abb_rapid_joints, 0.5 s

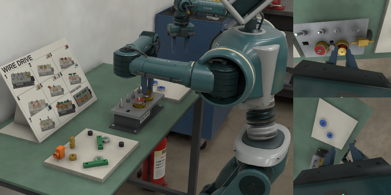R joints 106 73 -93 115 -80 99 -87, 387 -332 186, 0 0 -100, -77 -64 0, 45. L joints 90 5 -92 88 -90 88 -114, 417 -57 99, 0 0 -100, -29 -96 0, 25. Torso joints 404. Base. Camera -234 1415 791, 37 -83 -41, -91 -42 3
T_ROB_R: MoveAbsJ [106.0,72.8,-93.0,115.0,-80.3,98.9,-86.8], vmax, fine, tool0;
T_ROB_R: g_MoveTo 44.5;
T_ROB_L: MoveAbsJ [90.4,5.4,-91.8,88.5,-89.7,88.2,-114.1], vmax, fine, tool0;
T_ROB_L: g_MoveTo 24.8;
Set_torso [404.3];
Set_base [0.0,0.0,0.0];

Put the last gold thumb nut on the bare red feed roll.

T_ROB_L: MoveAbsJ [91.2,5.5,-91.1,88.7,-89.0,88.9,-114.2], vmax, fine, tool0;
T_ROB_L: g_MoveTo 39.8;
